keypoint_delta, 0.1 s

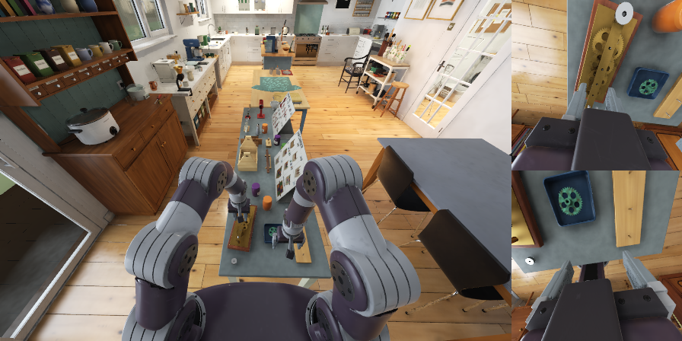R 131 734 298, 0 100 0, 100 0 0, 94. L -72 731 429, 0 100 0, 100 0 -4, 38. Base. Camera 868, 0 70 72, 100 0 0

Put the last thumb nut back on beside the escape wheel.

R500500500500500500500500500 L492501461500500496500500499 B500500500
